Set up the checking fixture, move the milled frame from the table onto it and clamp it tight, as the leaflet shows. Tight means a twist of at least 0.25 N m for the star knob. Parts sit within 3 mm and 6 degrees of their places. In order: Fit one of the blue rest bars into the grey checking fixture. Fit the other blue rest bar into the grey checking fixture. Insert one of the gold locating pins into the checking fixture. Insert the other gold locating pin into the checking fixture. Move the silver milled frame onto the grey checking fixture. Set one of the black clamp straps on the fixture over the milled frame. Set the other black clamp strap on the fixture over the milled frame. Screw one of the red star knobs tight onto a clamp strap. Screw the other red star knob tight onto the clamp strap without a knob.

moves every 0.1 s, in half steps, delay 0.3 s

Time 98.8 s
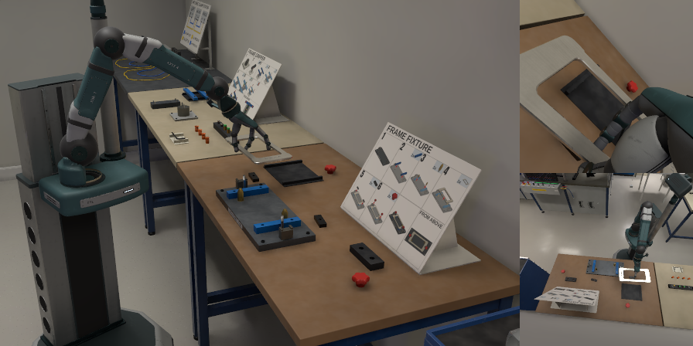C522 R478675726493599490592510538055t520520625i519552623m504631619e384579695

R388508486499494502500
R398508489
R413508490499496502500
R438508494499496502500
R461506498
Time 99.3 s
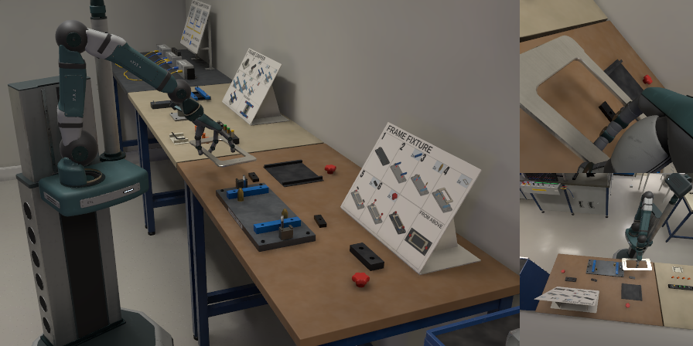C522 R449677722493599490590510542055t520520625i519552623m504631619e360574688

R480502499
R494498499500500500500
hold
hold
B503500499
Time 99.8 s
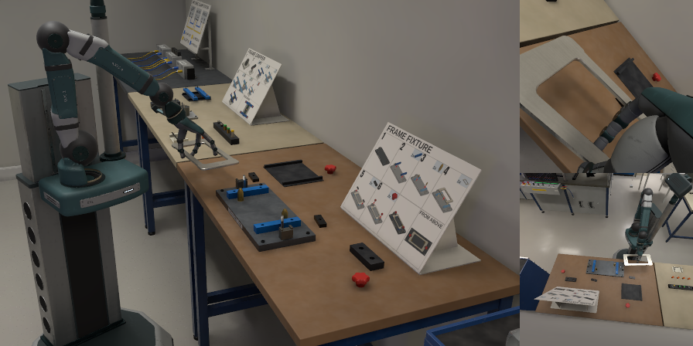C522 R442678721492599490590511543055t520520625i519552623m504631619e352575685

B511500498
R502498501501500498500 B523500496
R503498499 B535500493
B545500491
B552500490
B559499488
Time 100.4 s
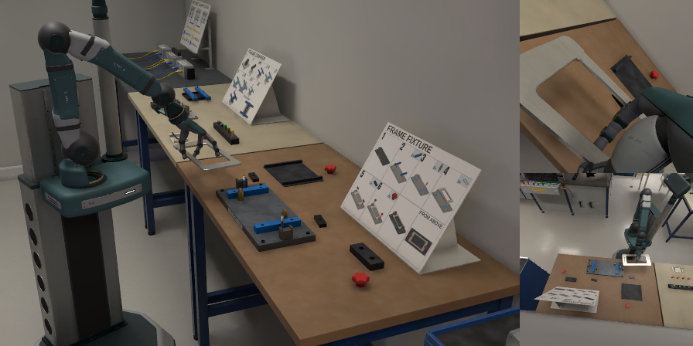C522 R448678713493599490590511542055t520520625i519552623m504631619e358575678

B564499486
B565499487
B564499488
B561499488
B555500489
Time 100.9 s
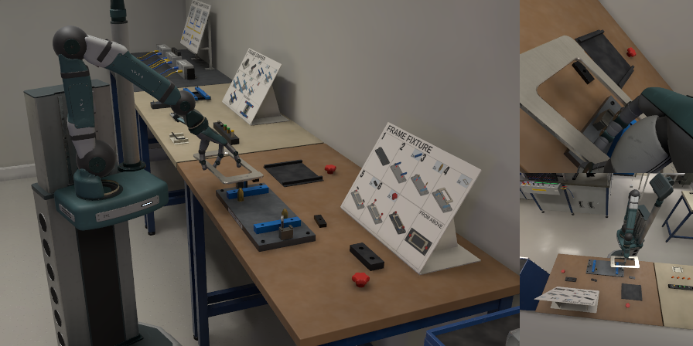C522 R469678684492599491592511538055t520520625i519552623m504631619e377575653

B547500491
B538500492
B528500494
B515500496
hold
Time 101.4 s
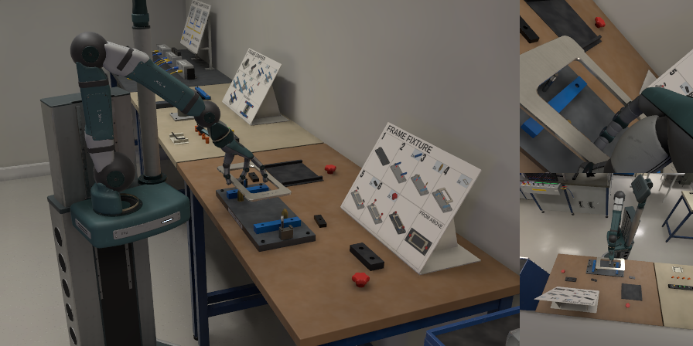C522 R486678660492599491593511534055t520520625i519552623m504631619e394575630

hold
hold
hold
hold
hold
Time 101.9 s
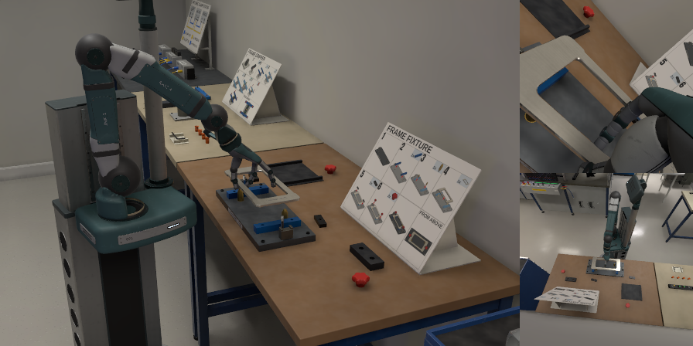C522 R489678654492599491594511534055t520520625i519552623m504631619e396575627

R501502498
R501510498
R503520499501502498500
R504528497
R504532497501502498500
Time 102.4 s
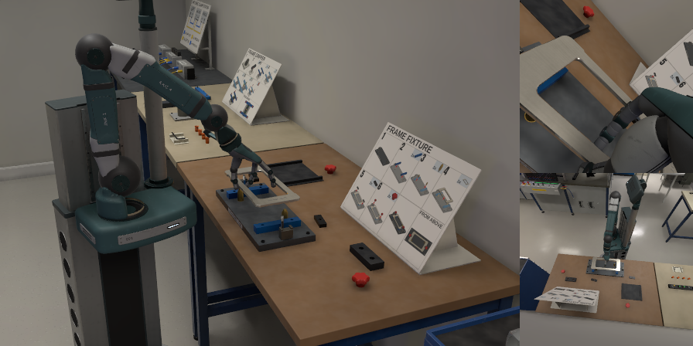C522 R489679654492599491594511533055t520520625i519552623m504631619e397575627

R504530497
R501526498
R498522499
R498518499
R500516500
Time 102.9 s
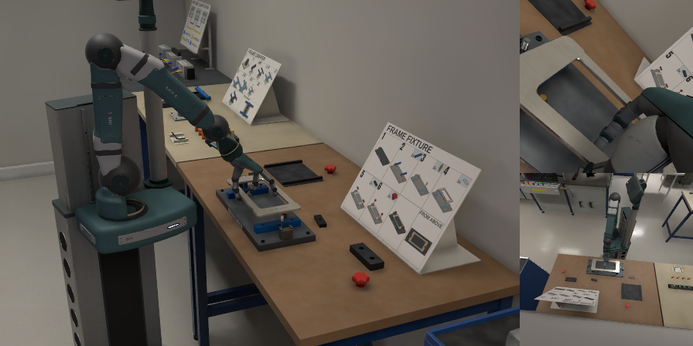C522 R490687654492599491594510532055t520520625i519552623m504631619e403574629

R500514500
R500514500
R500510500
hold
R497500501
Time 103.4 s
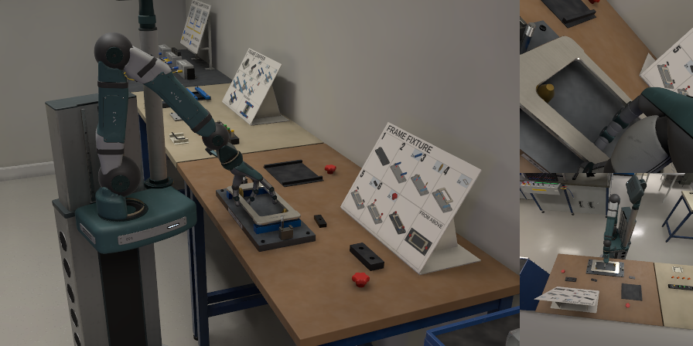C522 R490693653492599491594510532055t520520625i519552623m504631619e408575630

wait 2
R500500500
R500502500500500500500i500491496m500504498
Rt500501500i500497499m500502499
Rt500499500i500501500m500501500
Rt500497500i500503500m500501500
Rt500495500i500505500
Rt498483500i500529502m500441500
Rt497487500i499530502m501417475
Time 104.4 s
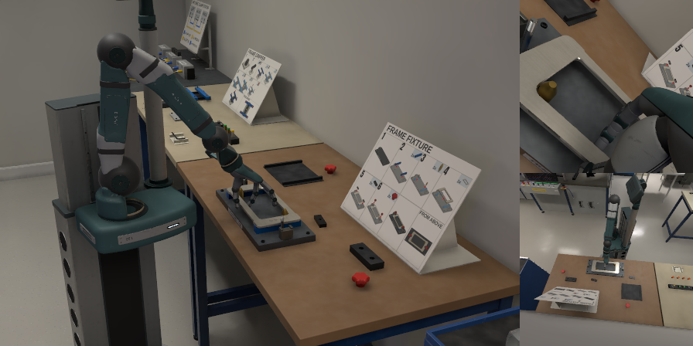C522 R490693654492599491594510532057t520519625i519553623m504631620e409575630

Rt497494499i498522501m501428462
Rt497502499i497508500m502471464
Rm501493481
Rm501497489
Rm500498492
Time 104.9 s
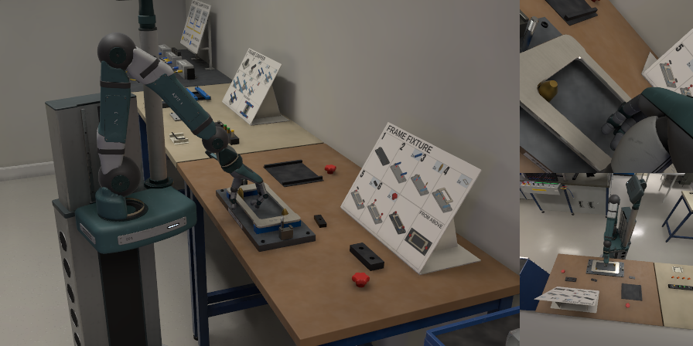C522 R490694654492599491594510532042t517507624i517583625m505547589e409575631

R500498500m500499494
R500492500
R501486498m500500498
R505476498
R514466498500502500500
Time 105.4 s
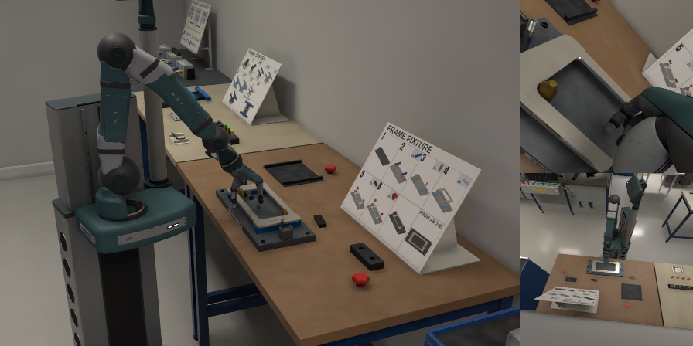C522 R490693654492599491594510532040t515509624i515584625m506544576e408575630

R534462495501504498500
R556468490501506498500
R581478485500508496500
R598488482501510494500
R608496481501508494500
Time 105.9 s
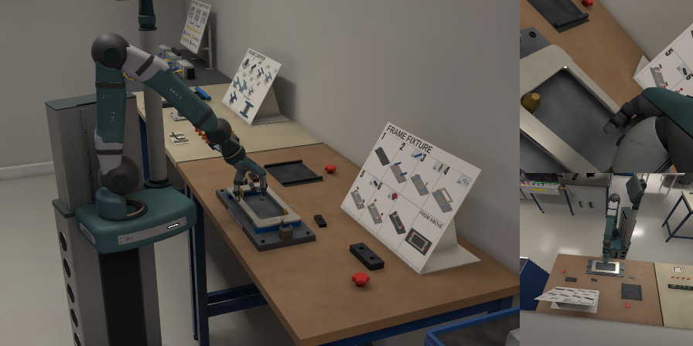C522 R495685653493599492595509530040t515509624i515584625m506544575e407574630

R611502480501508494500
R608510481500508491500
R602516480500506491500
R589524482499506493500
R575530484501504494500
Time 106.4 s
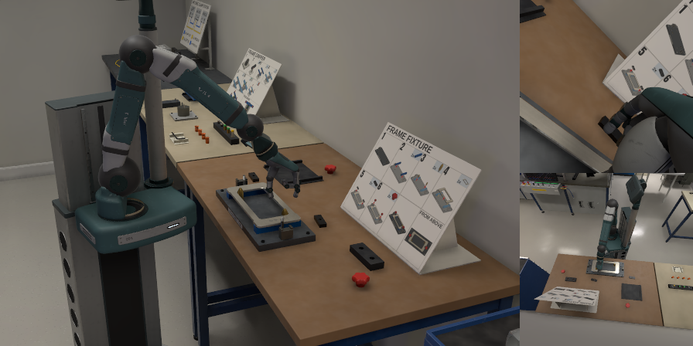C522 R523684649496600493597505522040t515509624i515584625m506544575e429579633

R552528490
R530522493500502496500
R513510496
hold
R500500500
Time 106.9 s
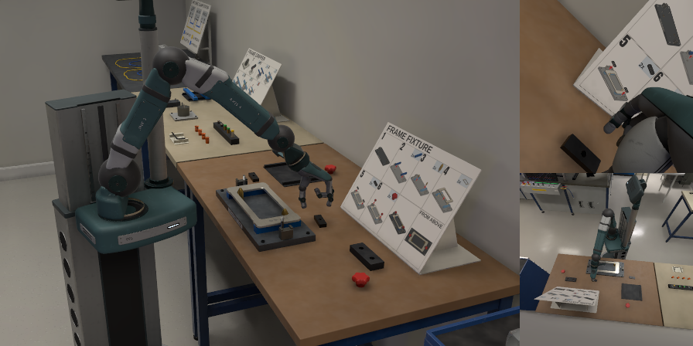C522 R543690645500600493598501519040t515509624i515584625m506544575e445585633

hold
hold
hold
R500506500t500512500i500488500
R500514500
R500526500t500501500i500499500
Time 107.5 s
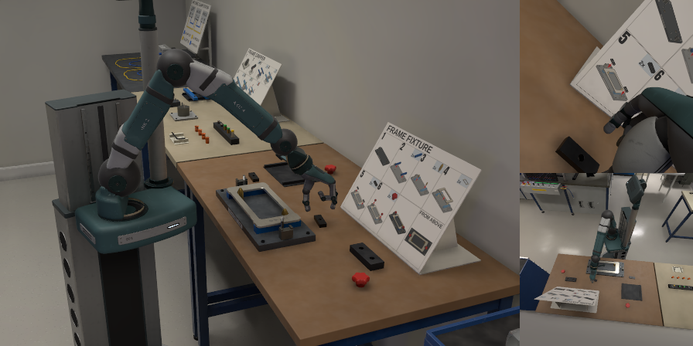C522 R544691645501600493598500518040t515509624i515584625m506544575e445586633

R498534499t500507499i500494499m500500498
R500534500t500502500i500497500m500499500
R500530500
R500520500t500501500i500497500m500500501
R498510499t500512498i501487497m500500498
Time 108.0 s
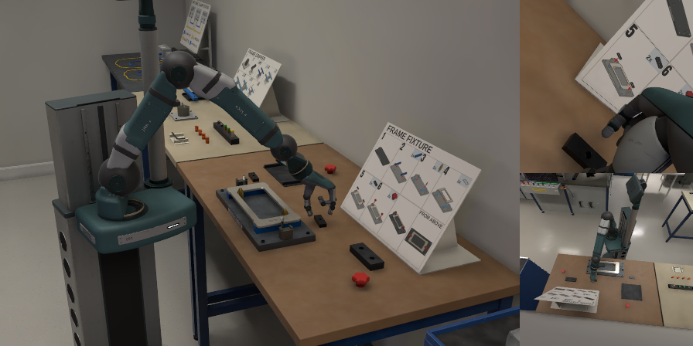C522 R544697645501600493598500518025t515519624i515574625m506544574e449588633

R498504499t500503500i500496499m500501500
R500502500t500499501i500504501
hold
hold
Rt500505500i500495500
